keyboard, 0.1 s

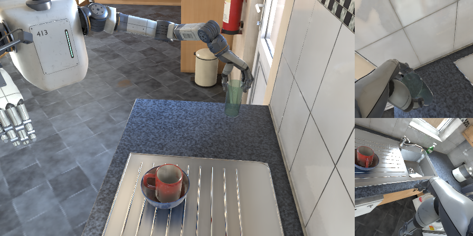R -369 416 521, 0 100 0, 63 0 -77, 96, tips 15 -12 123, 21 106 124, 4 106 125, -13 107 122, -28 104 102. L 209 530 875, -1 97 -25, -100 0 4, 54, tips 14 -13 124, 21 -81 125, 4 -83 125, -12 -77 121, -28 -79 109. Camera 706, 0 60 80, 100 0 0

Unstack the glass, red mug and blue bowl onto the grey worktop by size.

L> d4 f7 w5 x15
